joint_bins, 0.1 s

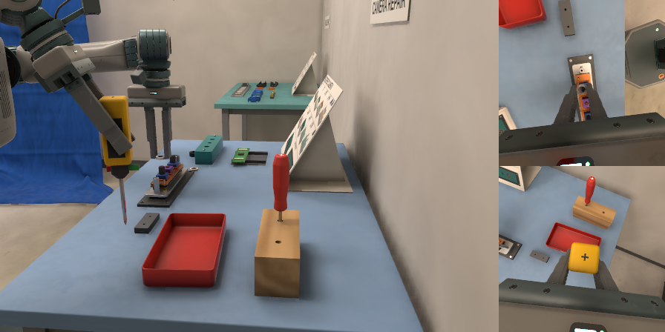R joints 109 84 -85 117 -93 83 -151, 551 -501 232, 52 4 -85, 8 -100 0, 42. L joints 95 -4 -85 79 94 -95 -18, 568 -155 116, 0 0 -100, -98 19 0, 23. Torso joints 570. Camera 695 -1205 402, 8 95 -30, 100 -9 0

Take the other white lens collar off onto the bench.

128 128 128 128 128 128 128 64 124 118 125 115 125 131 124 0 128
